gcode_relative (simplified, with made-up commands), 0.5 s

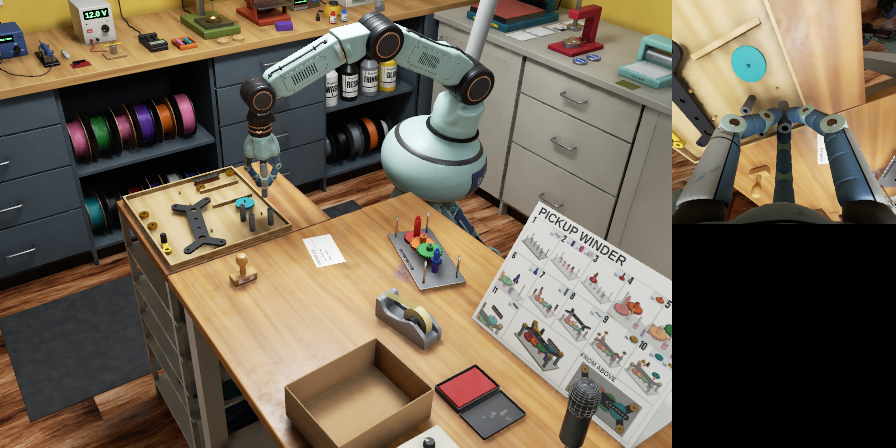R -395 -551 909, 1 1 -100, 99 12 1, 9, tips 0 -12 146, 11 6 146, -12 7 146. Base. Camera 481 -1831 1824, -38 74 -56, 89 46 1

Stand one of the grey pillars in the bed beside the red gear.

G91 G1 X78.1 Y15.5 Z27.4 A-0.2 B-0.2 C3.3 S0.0
